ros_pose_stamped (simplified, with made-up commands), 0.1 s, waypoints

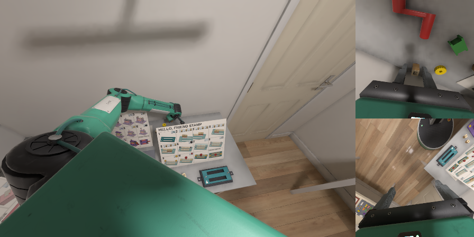R 407 -411 494, 0 0 -100, 0 100 0, 110. L 634 374 23, 17 30 -94, -87 49 0, 40. Base. Head 29 52. Camera 122 35 823, 54 30 -79, 48 -88 0
right_pose: {position: {x: 0.4065, y: -0.4111, z: 0.4940}, orientation: {x: 0.000, y: -1.000, z: -0.001, w: 0.001}}
right_gripper: {position: 0.1100}
left_pose: {position: {x: 0.6338, y: 0.3738, z: 0.0227}, orientation: {x: -0.499, y: 0.849, z: 0.088, w: 0.150}}
left_gripper: {position: 0.0401}
base: {forward: 0.0000, left: 0.0000, turn_left: 0.000}
head: {pan: 0.501, tilt: 0.900}

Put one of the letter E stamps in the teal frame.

right_pose: {position: {x: 0.4066, y: -0.4114, z: 0.4937}, orientation: {x: 0.000, y: -1.000, z: 0.000, w: 0.000}}
left_pose: {position: {x: 0.6311, y: 0.3746, z: 0.0247}, orientation: {x: -0.499, y: 0.849, z: 0.088, w: 0.151}}
left_gripper: {position: 0.0000}
base: {forward: -0.0002, left: -0.0003, turn_left: 0.000}
head: {pan: 0.493, tilt: 0.899}
